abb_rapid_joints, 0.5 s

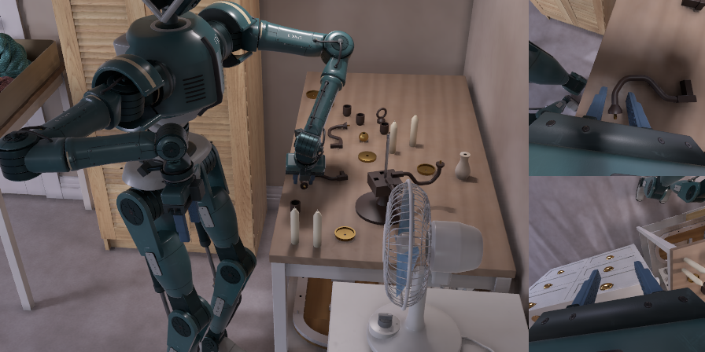R joints 77 95 -73 131 -88 88 -161, 316 -376 1071, 9 2 -100, -29 96 -1, 60. L joints 81 29 -127 107 82 -80 19, 292 214 838, -28 41 -87, 88 46 -6, 34. Torso joints 482. Base. Camera 1048 -1286 1940, -43 72 -54, 87 49 -3
T_ROB_R: MoveAbsJ [77.2,95.0,-73.1,130.5,-88.4,87.9,-161.1], vmax, fine, tool0;
T_ROB_R: g_MoveTo 60.3;
T_ROB_L: MoveAbsJ [80.8,29.2,-126.8,106.9,82.0,-80.4,18.8], vmax, fine, tool0;
T_ROB_L: g_MoveTo 34.4;
Set_torso [481.8];
Set_base [0.0,0.0,0.0];

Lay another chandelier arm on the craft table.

T_ROB_L: MoveAbsJ [82.6,29.3,-125.3,108.2,83.7,-81.9,18.7], vmax, fine, tool0;
T_ROB_L: g_MoveTo 39.4;
Set_base [-0.1,0.1,0.0];
